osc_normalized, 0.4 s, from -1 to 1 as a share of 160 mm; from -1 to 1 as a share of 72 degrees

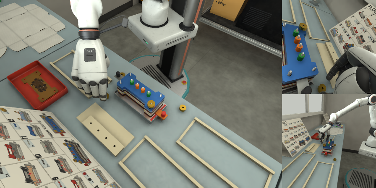R 543 368 47, 0 0 -100, 48 88 0, 19, tips 22 38 176, 22 95 178, 9 61 105, -14 57 94, -30 55 84. Base. Camera 632 753 561, -32 -48 -82, -85 53 2

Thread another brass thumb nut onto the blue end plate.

[0.002, 0.001, -0.120, 0.000, 0.000, 0.000, 0.73, 0.000, 0.000, 0.000, 0.000, 0.000, 0.000, 0.000, 0.000, 0.000, 0.000, 0.000, 0.000, 0.000, 0.000, 0.000, 0.000, 0.000, 0.000]
